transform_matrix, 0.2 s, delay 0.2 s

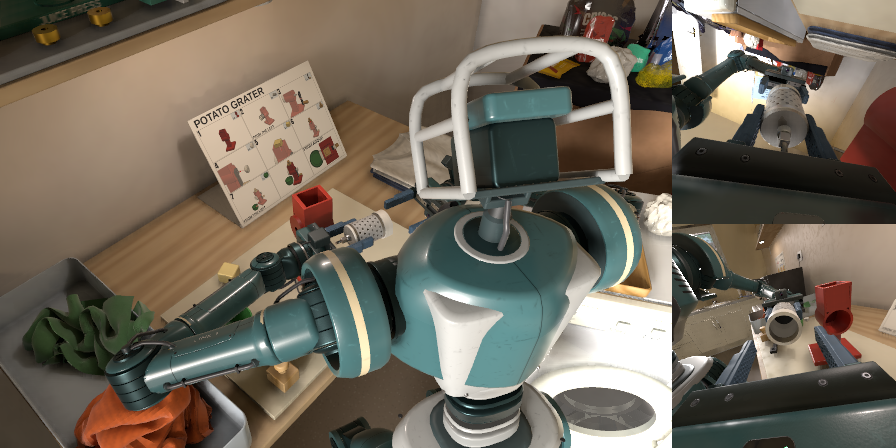R 348 -44 1000, -16 99 0, 99 16 0, 82. L 331 63 1002, 16 -99 0, 99 16 -1, 54. Base. Camera -362 378 1753, 68 -26 -69, -36 -93 0
right matrix: -0.002 0.987 -0.162 0.348 0.003 0.162 0.987 -0.044 1.000 0.002 -0.003 1.000; gripper: 0.082
left matrix: -0.014 0.986 0.163 0.331 -0.002 0.163 -0.987 0.063 -1.000 -0.014 0.000 1.002; gripper: 0.054
base: 0.000 0.000 0.000

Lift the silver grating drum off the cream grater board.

right matrix: -0.013 0.987 -0.162 0.343 0.000 0.162 0.987 -0.013 1.000 0.013 -0.003 1.001
left matrix: -0.014 0.986 0.163 0.331 -0.003 0.163 -0.987 0.063 -1.000 -0.014 0.001 1.002; gripper: 0.040
